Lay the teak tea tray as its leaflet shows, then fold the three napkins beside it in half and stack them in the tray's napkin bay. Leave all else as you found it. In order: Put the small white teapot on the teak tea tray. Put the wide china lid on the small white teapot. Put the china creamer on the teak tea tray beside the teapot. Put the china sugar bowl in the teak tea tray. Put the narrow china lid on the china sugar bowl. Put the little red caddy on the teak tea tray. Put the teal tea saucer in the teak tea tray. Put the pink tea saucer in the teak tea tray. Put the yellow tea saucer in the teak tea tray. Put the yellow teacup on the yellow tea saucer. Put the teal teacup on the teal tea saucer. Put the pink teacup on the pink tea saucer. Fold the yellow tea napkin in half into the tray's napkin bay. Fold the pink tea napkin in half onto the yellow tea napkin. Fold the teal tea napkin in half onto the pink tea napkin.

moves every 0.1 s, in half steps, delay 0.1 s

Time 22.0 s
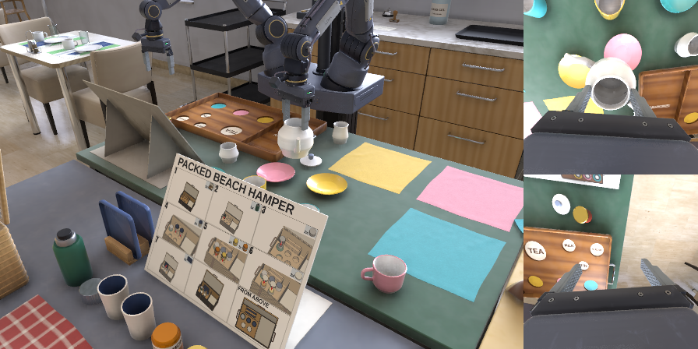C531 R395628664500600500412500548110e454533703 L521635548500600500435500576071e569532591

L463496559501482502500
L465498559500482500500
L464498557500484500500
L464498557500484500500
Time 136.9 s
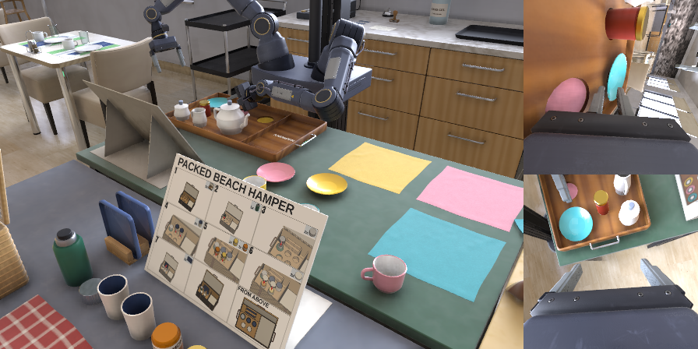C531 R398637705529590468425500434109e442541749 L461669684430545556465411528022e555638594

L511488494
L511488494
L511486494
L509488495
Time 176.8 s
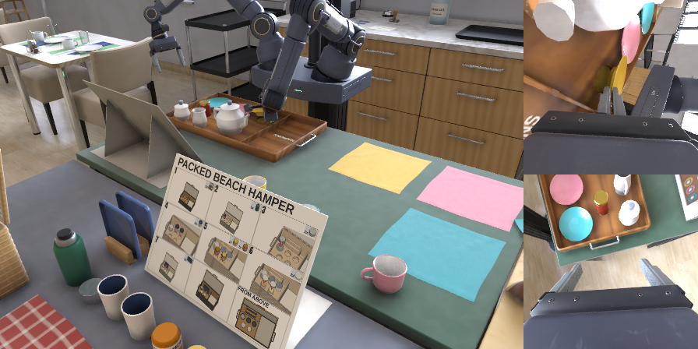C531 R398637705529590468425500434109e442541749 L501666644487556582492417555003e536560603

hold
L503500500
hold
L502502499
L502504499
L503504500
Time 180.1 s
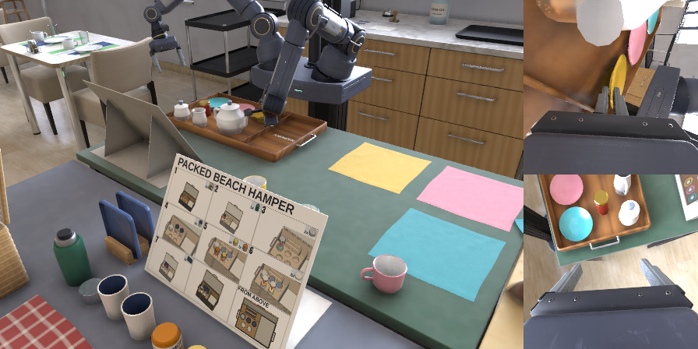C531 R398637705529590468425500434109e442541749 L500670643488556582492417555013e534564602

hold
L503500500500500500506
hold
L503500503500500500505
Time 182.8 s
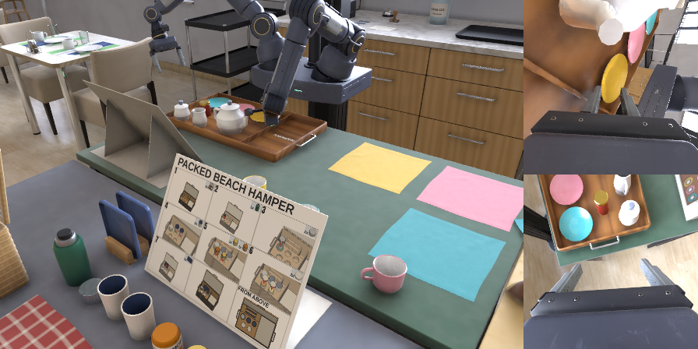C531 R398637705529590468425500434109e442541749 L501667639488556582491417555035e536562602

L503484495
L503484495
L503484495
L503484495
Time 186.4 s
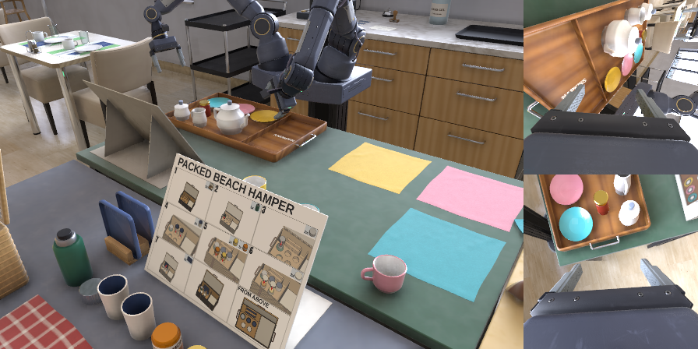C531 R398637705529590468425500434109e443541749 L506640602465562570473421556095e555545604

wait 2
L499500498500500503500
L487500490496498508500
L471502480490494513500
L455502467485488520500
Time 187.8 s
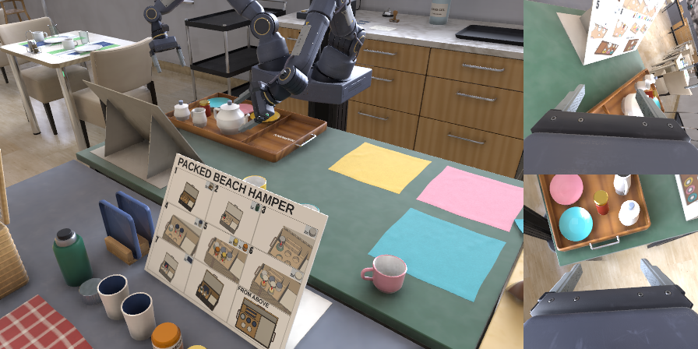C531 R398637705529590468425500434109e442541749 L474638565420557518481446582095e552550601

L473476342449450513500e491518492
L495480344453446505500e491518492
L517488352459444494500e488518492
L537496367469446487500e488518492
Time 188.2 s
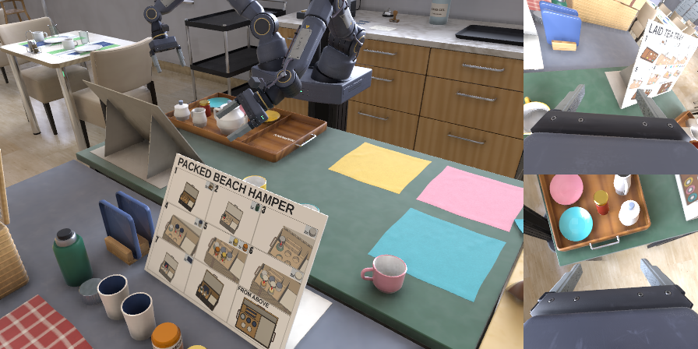C531 R398637705529590468425500434109e443541749 L469634533418550471453473584095e550553599

L551508384478448482500e488520492
L561522404487450477500e488522492
L564530430496456473500e487520493
L563540454507464471500
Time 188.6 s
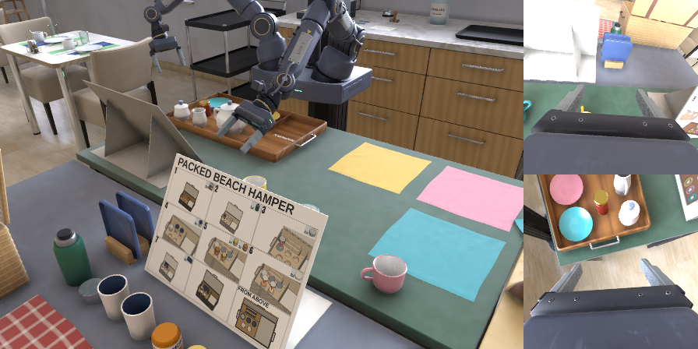C531 R398637705529590468425500434109e443541749 L481638509446555437422495562095e549557598

L556546477516470472500
L549548494521476475500e482518497
L540548511524482478500e482516499
L529544523525490483500e485516497
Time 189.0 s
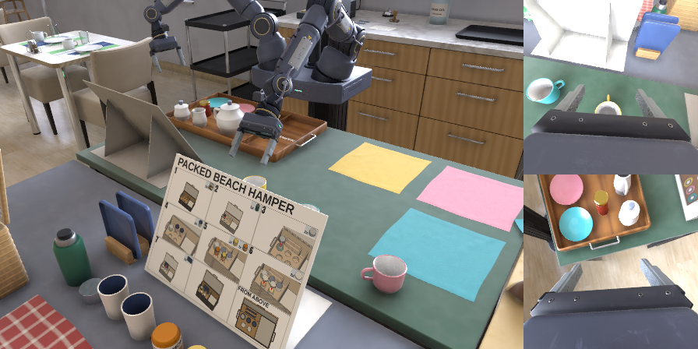C531 R398637705529590468425500434109e442541749 L490646507466570437413502549095e546560597

L518540529524494485500e492516496
L511532530525496490500e493514495
L508526529522498492500e495512497
L503518526517502496500e496510498
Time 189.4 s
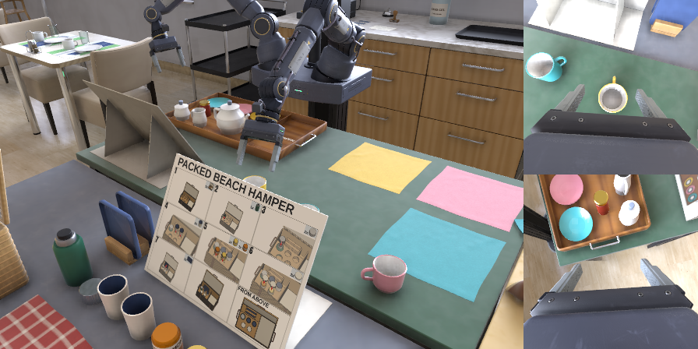C531 R398637705529590468425500434109e442541749 L493654512476583449411502545095e545562596

L501512520512502498500
L502506512507500499500
hold
L501500502502500499500
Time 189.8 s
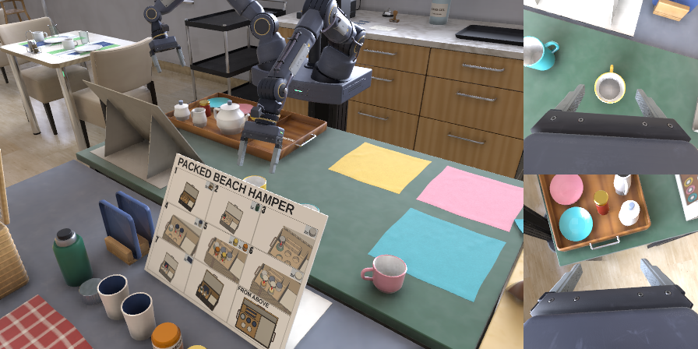C531 R398637705529590468425500434109e443541749 L493657516477586455411500546095e545563596

hold
hold
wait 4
L503498500
hold
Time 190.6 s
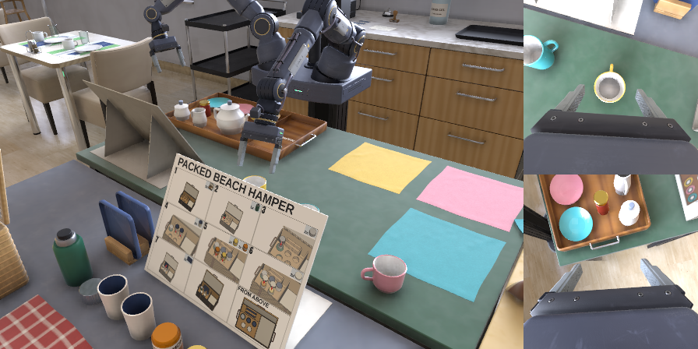C531 R398637705529590468425500434109e443541749 L493657516477587456411500546095e545564596

L503502500
L502508499500500500503
L499516496
L499522493
L499530493498500501495
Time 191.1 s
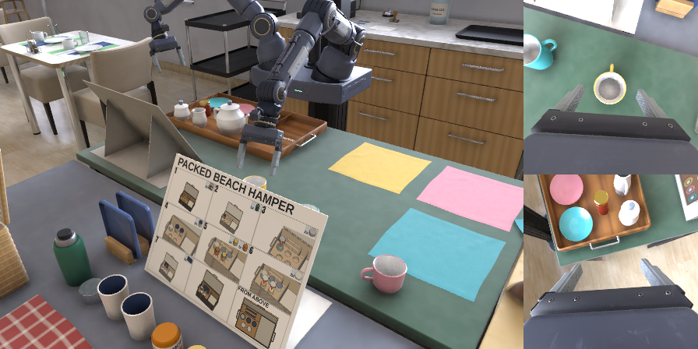C531 R398637705529590468425500434109e443541749 L492660515477587456411500546098e544566595

L498536491498500501493
L497538490
L497538490
L498534491
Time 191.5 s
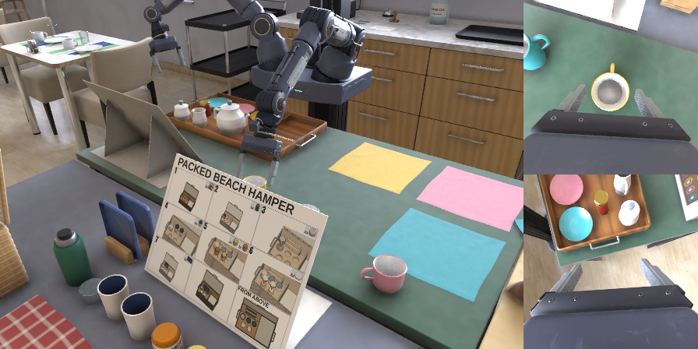C531 R398637705529590468425500434109e443541749 L491668513477587456411500546091e542573593

L499526493
L501520494
L500514497
L502506499
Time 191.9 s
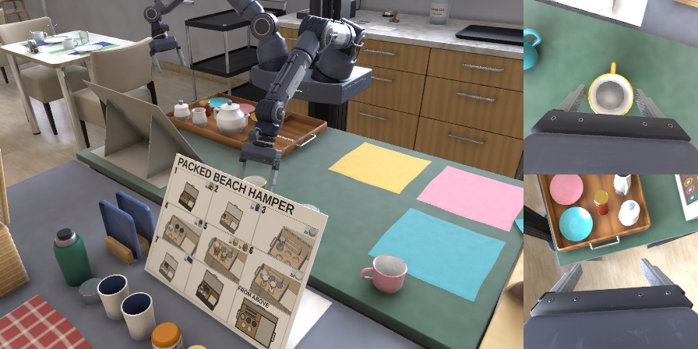C531 R398637705529590468425500434109e443541749 L491673511477587455411500546091e542578592

hold
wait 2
L501498502500502500460
L501498502500502500460
L503498500500500500460
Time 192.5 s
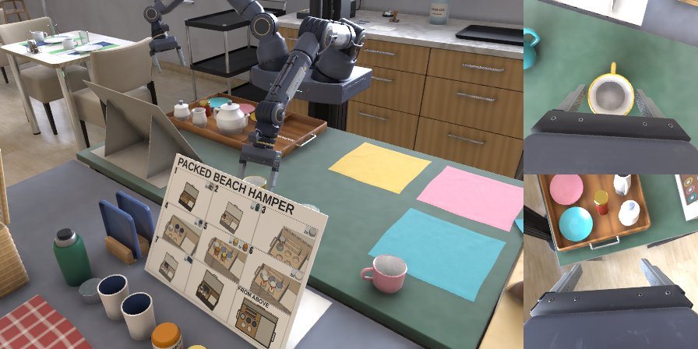C531 R398637705529590468425500434109e443541749 L491673511477587456412500547091e542579592

hold
L503500500500500500460
L501500502500500500460
L503500500501500502490
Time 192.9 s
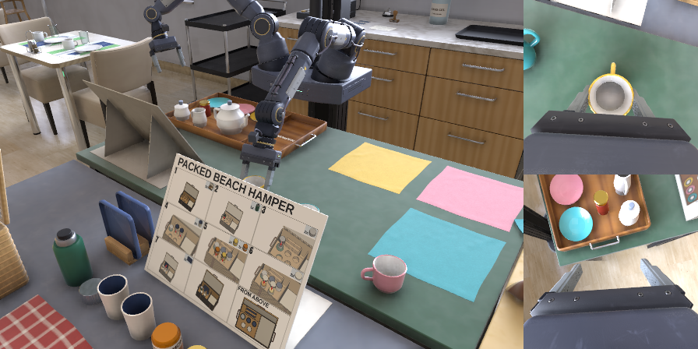C531 R398637705529590468425500434109e443541749 L491673511477587456412500547068e542579592

L503500500501500502490
L503500500500500500490
hold
hold
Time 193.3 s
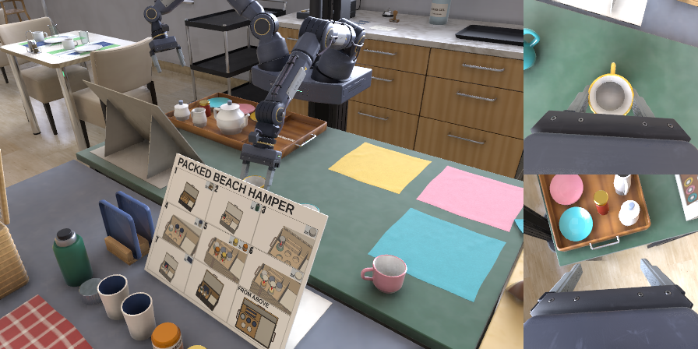C531 R398637705529590468425500434109e443541749 L491673511477587456412500547068e542579592

hold
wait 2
L504490505
L506478508
L507460512500502503500
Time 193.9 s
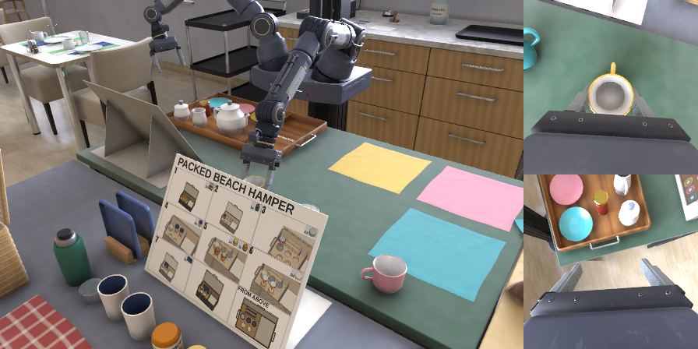C531 R398637705529590468425500434109e443541749 L491671512477587456412500547068e542577592

L510446515
L514436520500502500500
L516430526500504500500
L518438535500508500500
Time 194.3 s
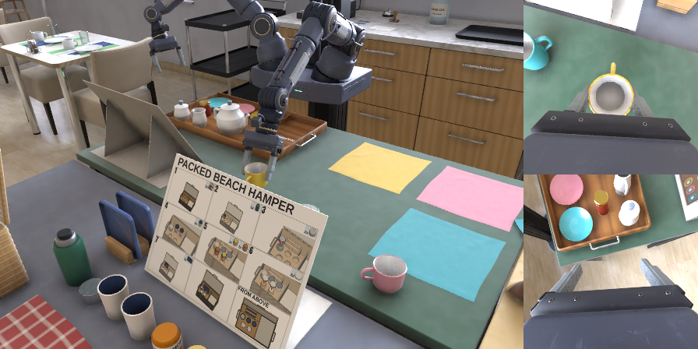C531 R398637705529590468425500434109e443541749 L494658517475586456413500549068e546564595

L517450543500512500500
L517466553500520500500
L516478561500526500500
L519488567500530500500
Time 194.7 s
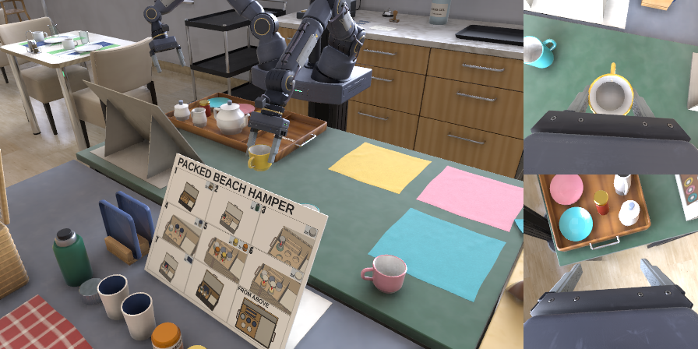C531 R398637705529590468425500434109e443541749 L497652528469586460421500562068e554553598

L517492569501530502500
L517494571501530502500
L518496573500532500500
L518496573500532500500
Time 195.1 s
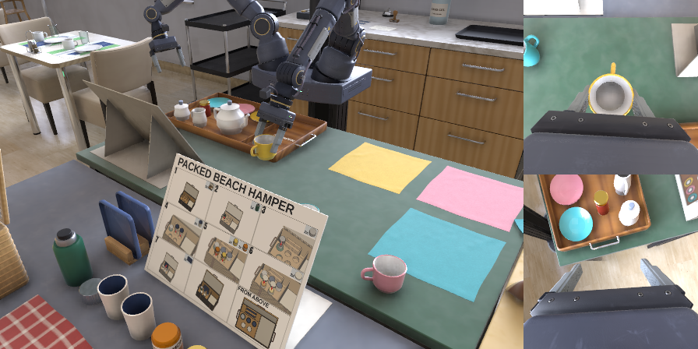C531 R398637705529590468425500434109e443541749 L500651541462586467435500576068e564546600

L518496573500530500500
L518494573500530500500
L518494573500530500500
L521496573502530499500
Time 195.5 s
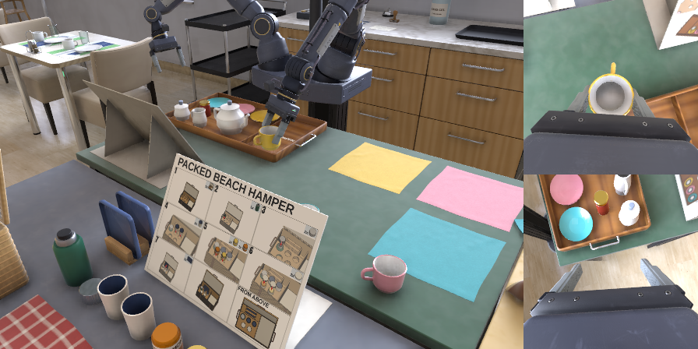C531 R398637705529590468425500434109e443541749 L504650558455586477455500589068e575543601

L521496573503530500500
L519494572501530502500
L519494575500532500500
L518496573500530500500
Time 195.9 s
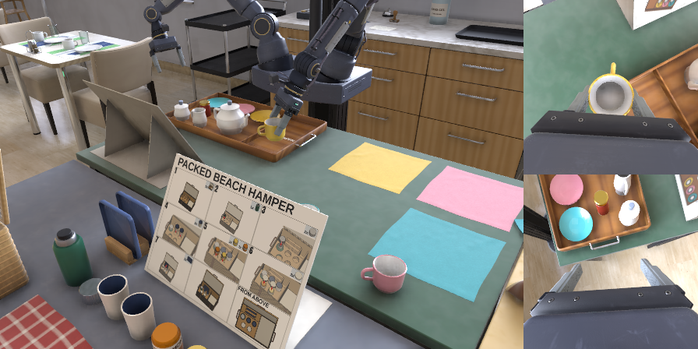C531 R398637705529590468425500434109e442541749 L507649573451586488476500597068e584542602

L519496572500530500500
L521496573500530500500
L522494575500532500500
L521496573501530502500
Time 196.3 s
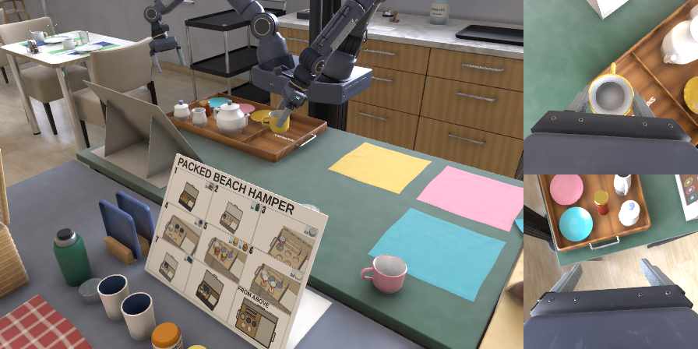C531 R398637705529590468425500434109e442541749 L511649586450587497494500600068e592541604

L519496575503530500500
L519496572502530499500
L521496573500530500500
L522496575500530500500
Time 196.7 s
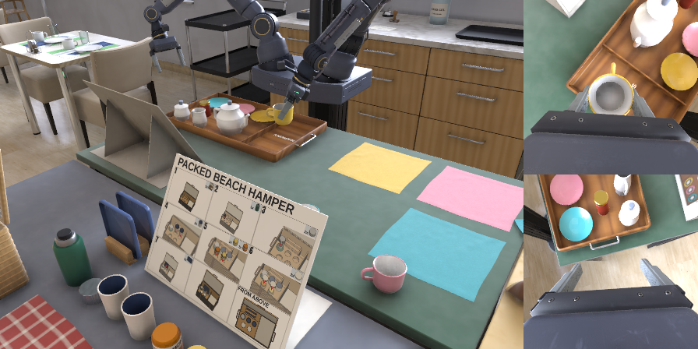C531 R398637705529590468425500434109e442541749 L515648601451587508516500599068e597541606

L521496573500530500500
L521496570500530500500
L519496572501530502500
L511496571501530502500
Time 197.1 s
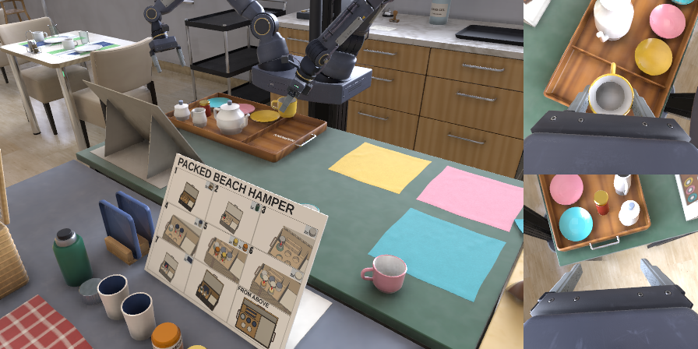C531 R398637705529590468425500434109e442541749 L519647618454586520540500592068e601540607

L500500570500526500500
L484502569500520500500
L473504568500514500500
L462506567500512500500
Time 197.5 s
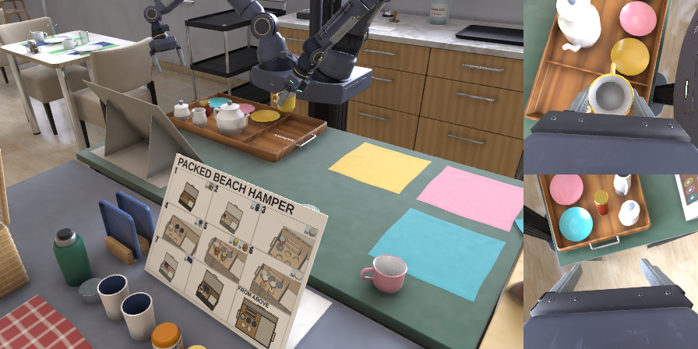C531 R398637705529590468425500434109e442541749 L515648632457587526552500586068e593539606

L454508568500510500500
L454508563500510500500
L455508565501510502500
L453508566501510502500
